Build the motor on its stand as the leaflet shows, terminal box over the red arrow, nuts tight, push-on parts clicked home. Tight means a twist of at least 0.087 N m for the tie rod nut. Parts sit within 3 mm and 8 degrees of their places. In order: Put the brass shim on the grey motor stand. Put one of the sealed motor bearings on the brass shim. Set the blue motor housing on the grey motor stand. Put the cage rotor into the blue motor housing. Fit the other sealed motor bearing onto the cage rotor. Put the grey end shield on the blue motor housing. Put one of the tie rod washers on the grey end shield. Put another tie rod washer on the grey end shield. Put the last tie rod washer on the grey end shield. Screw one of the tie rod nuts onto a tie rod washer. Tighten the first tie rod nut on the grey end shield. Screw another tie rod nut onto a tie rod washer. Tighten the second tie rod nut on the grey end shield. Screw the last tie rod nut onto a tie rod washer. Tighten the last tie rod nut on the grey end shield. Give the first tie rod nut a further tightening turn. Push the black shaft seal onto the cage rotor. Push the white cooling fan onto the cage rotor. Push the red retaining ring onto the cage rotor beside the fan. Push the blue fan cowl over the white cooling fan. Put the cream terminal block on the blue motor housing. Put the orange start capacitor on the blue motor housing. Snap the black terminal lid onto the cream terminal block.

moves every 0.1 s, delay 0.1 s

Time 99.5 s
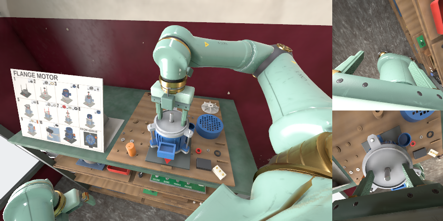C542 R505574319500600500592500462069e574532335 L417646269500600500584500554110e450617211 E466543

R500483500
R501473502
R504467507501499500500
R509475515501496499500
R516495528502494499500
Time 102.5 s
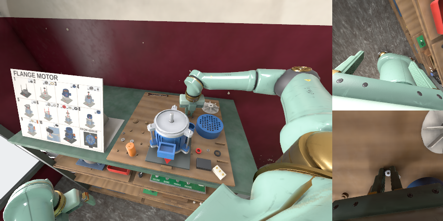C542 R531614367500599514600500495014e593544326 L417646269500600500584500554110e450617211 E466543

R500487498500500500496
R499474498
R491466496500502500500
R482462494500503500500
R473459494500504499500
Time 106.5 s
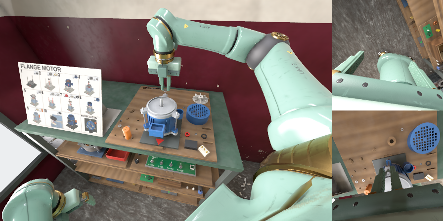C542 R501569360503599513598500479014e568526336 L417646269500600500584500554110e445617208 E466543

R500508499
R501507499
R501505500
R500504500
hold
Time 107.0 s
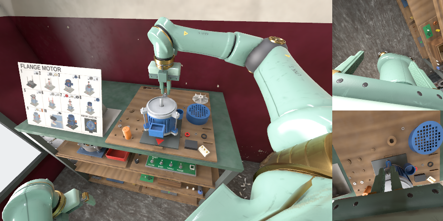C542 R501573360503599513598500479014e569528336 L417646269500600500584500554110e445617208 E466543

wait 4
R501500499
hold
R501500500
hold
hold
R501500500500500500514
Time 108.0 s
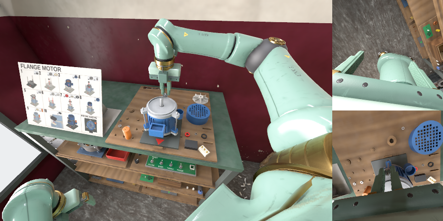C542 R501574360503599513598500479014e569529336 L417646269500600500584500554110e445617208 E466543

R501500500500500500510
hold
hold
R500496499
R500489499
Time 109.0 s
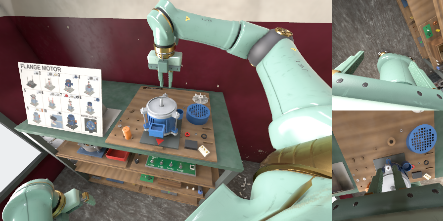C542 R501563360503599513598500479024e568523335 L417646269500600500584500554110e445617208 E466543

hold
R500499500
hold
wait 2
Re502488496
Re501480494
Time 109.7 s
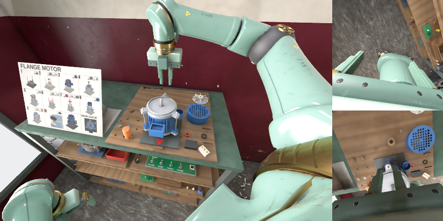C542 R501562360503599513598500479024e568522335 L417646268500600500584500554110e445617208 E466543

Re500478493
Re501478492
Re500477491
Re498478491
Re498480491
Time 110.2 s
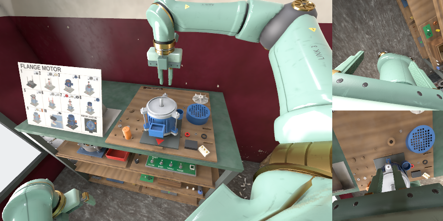C542 R501562360503599513598500479024e568510331 L417647269500600500584500554110e445617208 E466543

hold
hold
hold
R496492499500502500500
R490487497500505500500
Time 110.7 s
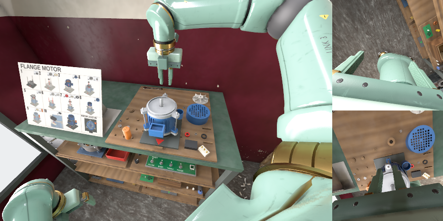C542 R501562360503599513598500479024e567505329 L417647268500600500584500554110e445617208 E466543

R480498494499509500500
R471514492498513500500
R464524492498516501500
R460529490498518502503
R458531489498518502500
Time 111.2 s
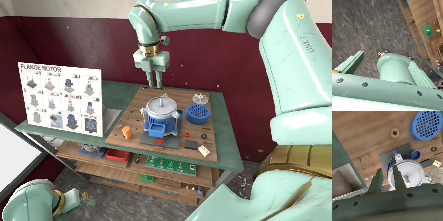C542 R488565357505599509591499460024e554505331 L417647268500600499584500554110e445617208 E466543

R459533489498518502500
R460535490498518502500
R461537490498517503500
R462536490499517503500
R462536490499517503500
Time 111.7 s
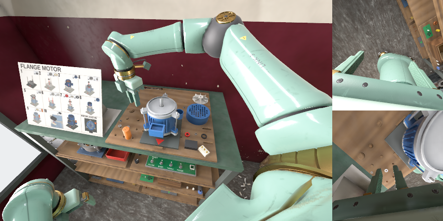C542 R466584352504600503572499431027e532517333 L417647269500600500584500554110e445617208 E466543

R463534491499516503500
R466532492499515503500
R474524493500511502500
R484515496500507502500
R493507498
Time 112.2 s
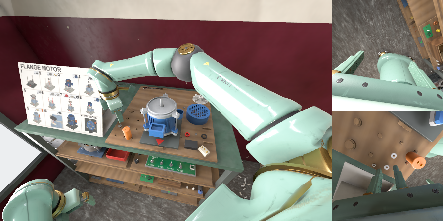C542 R447601348502600500550499413027e514531330 L417647268500600499584500554110e445617208 E466543

R498501500501501501500
R500499500
R500499500500500500500
hold
hold
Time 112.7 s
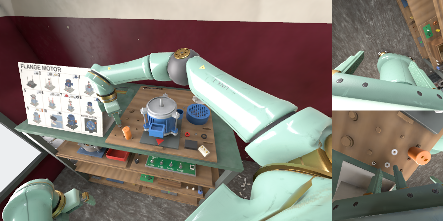C542 R445603347500600500547500412027e513533329 L417647269500600500584500554110e445617208 E466543

R500512499
R499524499
R499523500
R500514500
R501506499
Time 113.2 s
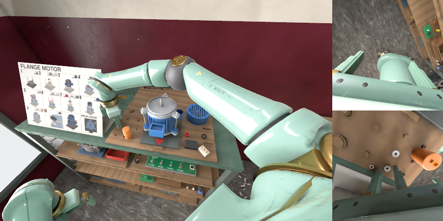C542 R444611347501600500547500412027e511538328 L417647268500600499584500554110e445617208 E466543

R501501499500500500483
hold
hold
hold
R500498500
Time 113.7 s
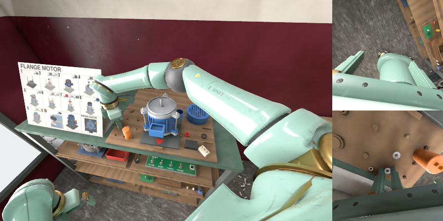C542 R444612347500600500547500412015e511539329 L417647269500600500584500554110e445617208 E466543

R500488500
R502475499
R510465496
R518460493
R527456491500500500500
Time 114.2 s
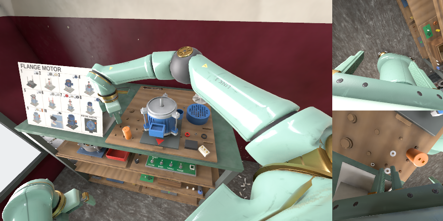C542 R447600346500600500547500412015e515532330 L417647269501600500584500554110e445617208 E466543

R534454488
R537453487
R538453486
R540458485
R542465485
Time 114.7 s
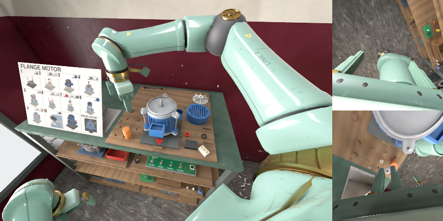C542 R466575339499600501547501412015e535515333 L417647269501600500584500554110e445617208 E466543

R535477488
R525488491
R512495495
hold
hold
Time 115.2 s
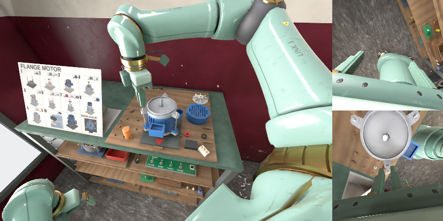C542 R479567334500600500547500412015e551508332 L417647269500600500584500554110e445617208 E466543

R501500500
R501501500
R501508499
R500514499
R500513500
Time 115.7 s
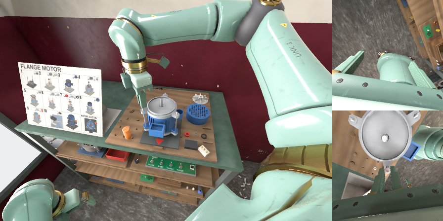C542 R479569334500600500547500412015e551509333 L417647269500600500584500554110e445617208 E466543

R501510500
R501508499
R501507499
R501505500
hold
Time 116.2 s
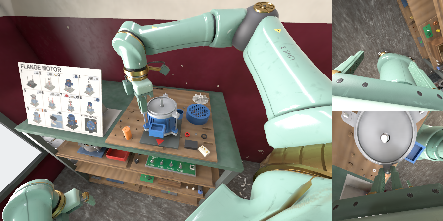C542 R479574334500600500547500412015e551512334 L417647268501600500584500554110e445617208 E466543

hold
R501500499500500500515
R501500499500500500509
hold
hold
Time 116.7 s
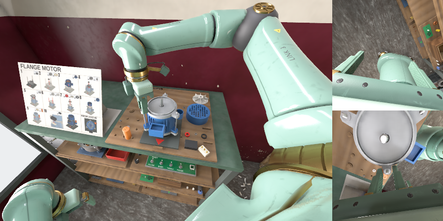C542 R479575334500600500547500412024e551512334 L417647268500600500584500554110e445617208 E466543

R500498500
R500488500
R499478500500502500500
R493481502500509500500
R485492505500517499500
R476512510500528500500
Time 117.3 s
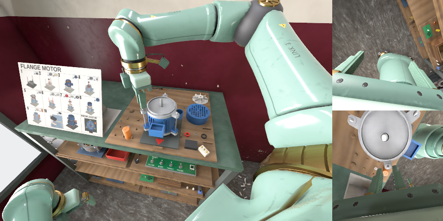C542 R478568335500600500542500409024e550509333 L417647269500600500584500554110e445617208 E466543

R471532512501535500500
R469544513501537500500
R470548512501536501503
R472550511501535501500
R476548510501531501500
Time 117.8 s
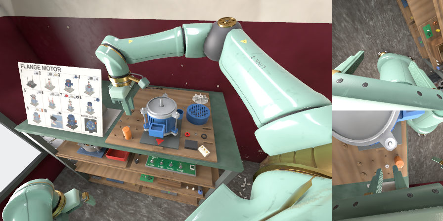C542 R463585342501600500480500402027e534520335 L417647269500600500584500554110e445617208 E466543

R483538507501522501500
R490525504501512501500
R496513501500505501500
hold
hold
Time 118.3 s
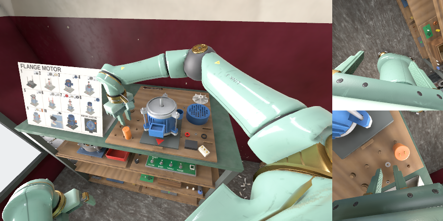C542 R455603345500600500447500415027e524532334 L417647269500600500584500554110e445617208 E466543

R500499500501500500500
hold
R500501500
R500508500
R500515499
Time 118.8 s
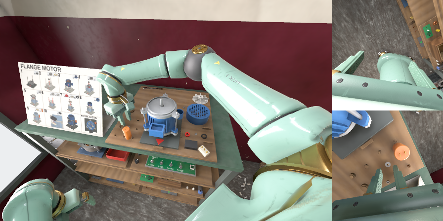C542 R455603345500600500447500415027e524532334 L417647269500600500584500554110e445617208 E466543

R500518499
R500518499
R500513499
R500507500
R500503500
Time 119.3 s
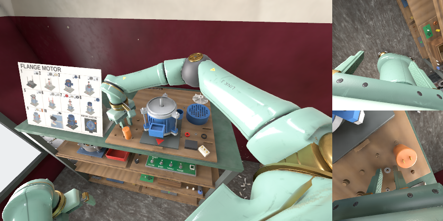C542 R455612345500600500447500415027e523538334 L417647268500600500584500554110e445617208 E466543

R500501499500500500483
hold
R501499500
hold
R500497500
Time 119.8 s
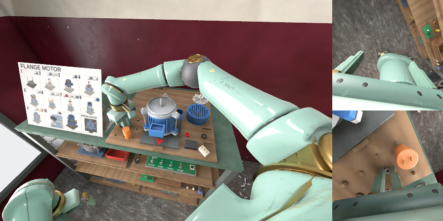C542 R455613345500600500447500415014e523538334 L417647269500600500584500554110e445617208 E466543

R500488500
R501476499
R508463497
R516456495e519469503
R524452493
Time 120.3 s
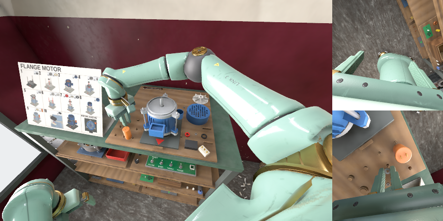C542 R456603345500600501447501415014e526532335 L417647268501600500584500554110e445617208 E466543

R530450491
R532448491
R533449490
R537455488
R542461487
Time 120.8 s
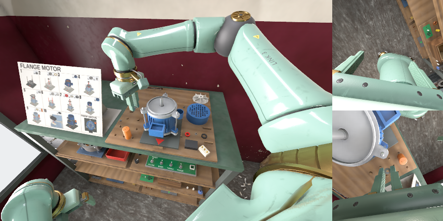C542 R471575340499600501447500415014e543514334 L417646268501600500584500554110e446617208 E466543

R549472486
R554484484
R555498484
R551508485
R539510488
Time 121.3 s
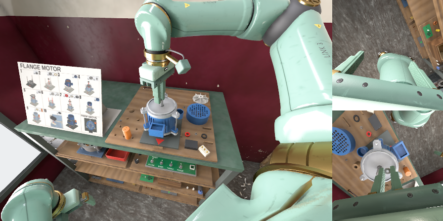C542 R498563331499600501447500415014e570510330 L417646268501600500584500554110e446617209 E466543

R526508492
R513504496
hold
hold
hold
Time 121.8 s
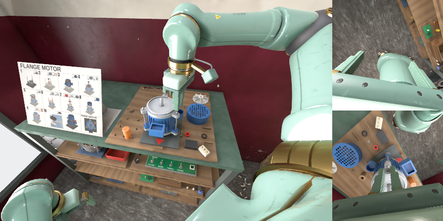C542 R510567328500600500447500415014e582514327 L417646268500600500584500554110e446617208 E466543

R500507499
R500514499
R500514500
R500510500
R500508499
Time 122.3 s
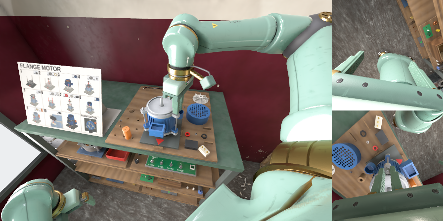C542 R510571327500600500447500415014e582516328 L417646268500600500584500554110e446617208 E466543

R500506499
R501504500
hold
hold
R500499499500500500514
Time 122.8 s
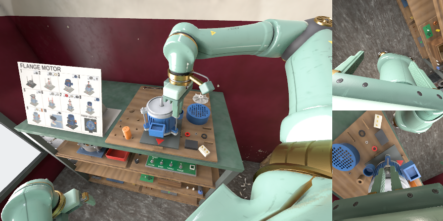C542 R510574328500600500447500415014e582517329 L417646268500600500584500554110e446617208 E466543

R500499499500500500510
hold
R500500500
R500498500
R500489500e500491497
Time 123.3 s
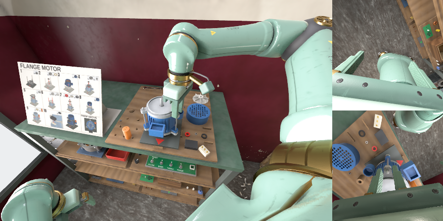C542 R510574327500600500447500415024e582517329 L417646268500600500584500554110e446617208 E466543

R500479501
R503478506500498500500
R506484516500495500500
R509495530500492500500
R512506541500488500500
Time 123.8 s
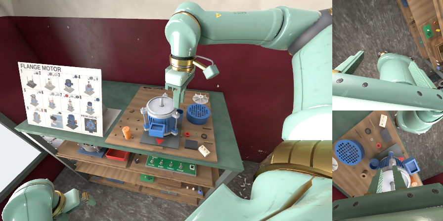C542 R512566333500600500452500413024e583514327 L417646268500600500584500554110e445617208 E466543

R514518546500487499500
R515526547501487499497
R514534545501487500500
R513539541501488500500
R513541540501489500500
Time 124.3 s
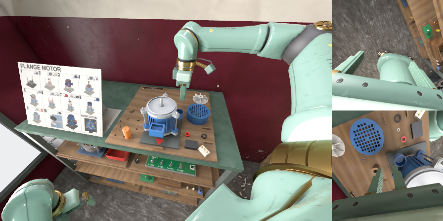C542 R520579358500600499474500403024e585519328 L417646268500600500584500554110e445617208 E466543

R512540540501489500500
R512540538501489500500
R511538536501490501500
R509528528501492501500
R505518517501495500500
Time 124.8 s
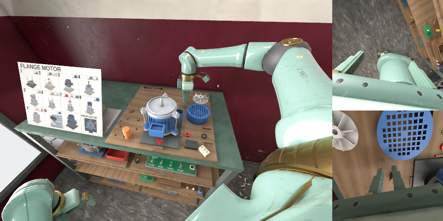C542 R527600378500600499494499400021e580528332 L417646268500600500584500554110e446617208 E466543

R502509508
hold
hold
hold
R500508500
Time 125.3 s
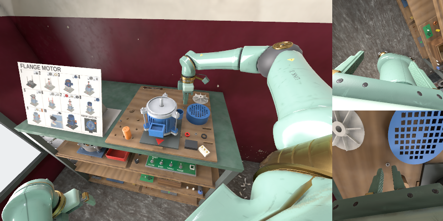C542 R528604382500600500497500400021e578531333 L417646268500600500584500554110e445617208 E466543

R500517500
R500521499
R500519499e496506502
R500513500e497503501
R500508500e499502500
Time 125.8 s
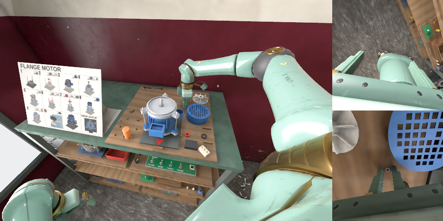C542 R527613382501600500497500400021e576534334 L417646268500600500584500554110e445617208 E466543

hold
R501500499500500500479
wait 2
R500501500
R500499500
R500490500
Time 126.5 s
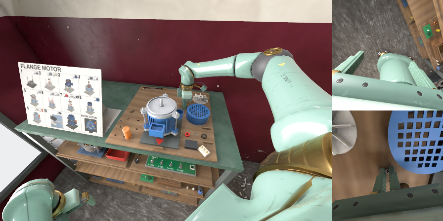C542 R528614382500600500496500400009e576535335 L417647269500600500584500554110e445617208 E466543

R500479499500498500500
R496469495500490500500
R489463490500480500500
R482460484500468500500
R477459478499458500500
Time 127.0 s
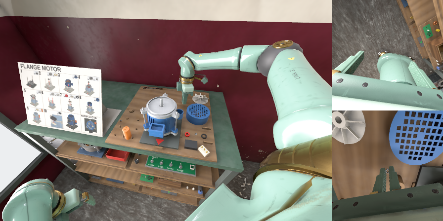C542 R525602380500600501512501401009e578529333 L417646269500600500584500554110e445617208 E466543

R475458476499453499500
R474458476499452499500
R474458476499453500500
R475459477499453500500
R476466477499454500500e484476496
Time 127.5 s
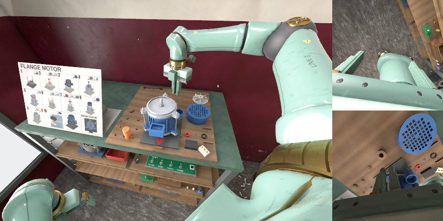C542 R511579368500600501584501446009e574517332 L417647268500600499584500554110e445617208 E466543

R477474478499458500500
R482484483500468500500
R489493490500479500500
R495497495499489500500
hold
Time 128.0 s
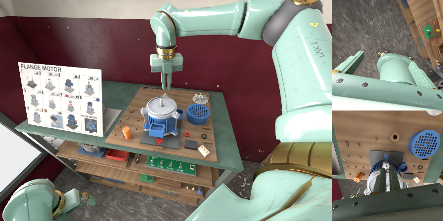C542 R501567358500600501599500511009e567508330 L417647269500600500584500554110e445617208 E466543

hold
hold
R500507500
R500513500
R500513500
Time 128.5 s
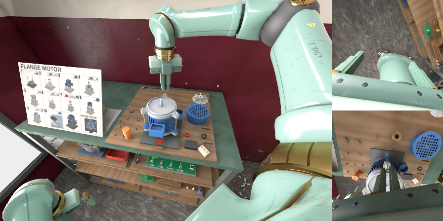C542 R500569358500600500599500514009e567509331 L417647269500600500584500554110e445617208 E466543

R500510500
R500507500
R500506499
hold
hold
